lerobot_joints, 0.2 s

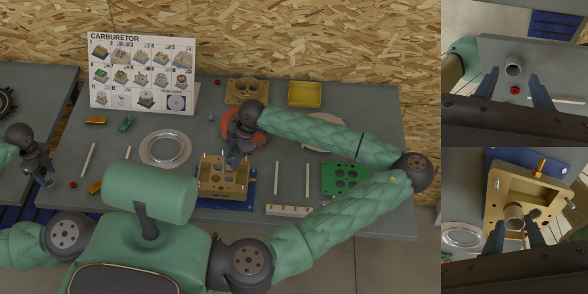R joints 98 52 -91 131 112 -77 -48, 529 -104 128, -20 28 -94, -82 -57 0, 35. L joints 112 110 -107 138 -83 93 -61, 393 522 55, 0 -17 -98, 100 -2 0, 52. Torso joints 530. Base. Camera -575 -334 1512, 63 15 -76, 21 -98 -2
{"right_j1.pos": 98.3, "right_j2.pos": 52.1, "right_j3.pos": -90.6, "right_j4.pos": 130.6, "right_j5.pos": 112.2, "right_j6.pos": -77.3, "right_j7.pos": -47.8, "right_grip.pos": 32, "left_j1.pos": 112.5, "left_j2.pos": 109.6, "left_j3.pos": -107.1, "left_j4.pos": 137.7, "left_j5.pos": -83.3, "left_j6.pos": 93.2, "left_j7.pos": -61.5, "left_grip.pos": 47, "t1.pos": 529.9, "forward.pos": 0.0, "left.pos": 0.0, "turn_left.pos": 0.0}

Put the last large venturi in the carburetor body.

{"right_j1.pos": 98.3, "right_j2.pos": 52.2, "right_j3.pos": -90.6, "right_j4.pos": 130.5, "right_j5.pos": 112.2, "right_j6.pos": -77.3, "right_j7.pos": -47.9, "right_grip.pos": 0, "left_j1.pos": 112.5, "left_j2.pos": 109.5, "left_j3.pos": -107.1, "left_j4.pos": 137.8, "left_j5.pos": -83.3, "left_j6.pos": 93.2, "left_j7.pos": -61.3, "left_grip.pos": 47, "t1.pos": 529.9, "forward.pos": 0.1, "left.pos": 0.0, "turn_left.pos": 0.0}
